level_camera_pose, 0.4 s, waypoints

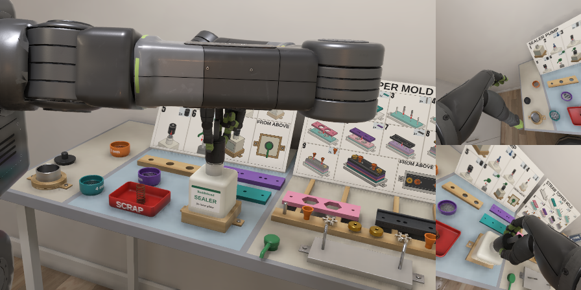R 12 335 879, 0 100 0, 44 0 90, 32, tips 16 23 124, 25 70 125, 7 71 125, -10 43 56, -22 41 51. L -312 45 1026, 0 100 0, -2 0 -100, 96, tips 15 12 123, 21 -106 124, 4 -106 125, -13 -107 122, -28 -104 102. Camera 516, 2 36 93, 100 -5 0
R503584470500600500544500590032t500500500i500500500m500500500r500500500l500500500 L422511507500600500498500400096t500500500i500500500m500500500r500500500l500500500

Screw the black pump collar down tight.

R503584470500600500578500563018t505534488i497483495m498483493l501500500
